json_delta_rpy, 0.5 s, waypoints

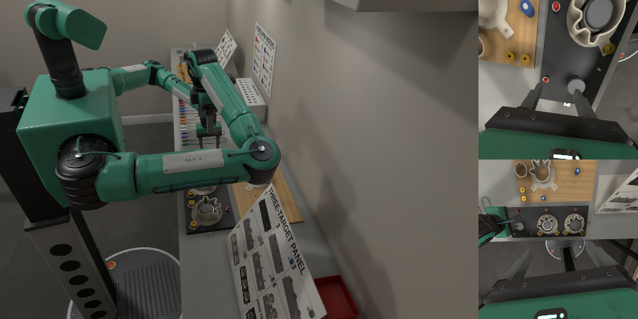R 423 31 367, 0 0 -100, 0 -100 0, 110. L 489 243 93, 1 0 -100, -99 15 -1, 64. Base. Camera 215 -825 900, 29 73 -62, 94 -34 3

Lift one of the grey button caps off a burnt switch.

{"right": {"position": {"x": 0.2, "y": -0.2, "z": 0.1}, "rotation": {"roll": 0.1, "pitch": -0.1, "yaw": 0.0}}, "left": {"position": {"x": -49.0, "y": 18.4, "z": -32.2}, "rotation": {"roll": -0.3, "pitch": 0.5, "yaw": 0.0}}}
